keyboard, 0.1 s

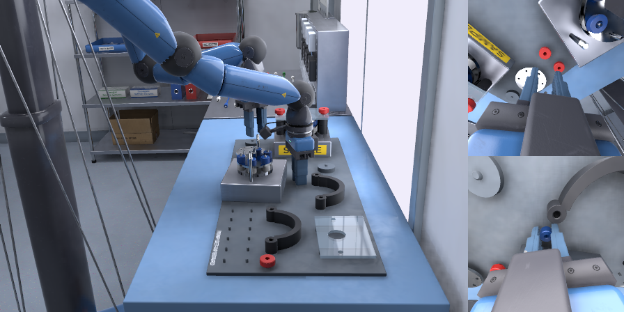R 147 539 1191, 0 100 0, 18 0 -98, 21. L 39 441 1309, 0 100 0, -86 0 -51, 28. Base. Camera 560, -2 37 93, 100 5 0

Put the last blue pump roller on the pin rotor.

R> r4 x5 L> a2 f3 w5 q1 z40
